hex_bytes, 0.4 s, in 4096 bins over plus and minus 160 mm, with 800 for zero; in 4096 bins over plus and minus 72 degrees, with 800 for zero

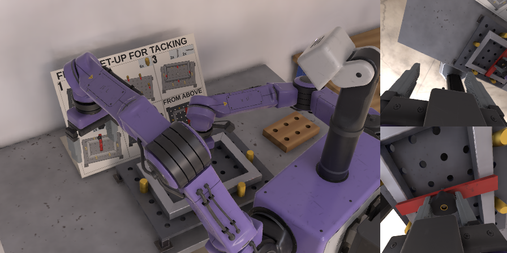R 61 1116 1090, 0 100 0, -39 0 92, 47. L -201 849 879, 0 100 0, 70 0 71, 94. Base. Camera 1226, 2 66 75, 100 -3 0

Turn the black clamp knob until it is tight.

8017FC805801801804560800800800800800800000800800800
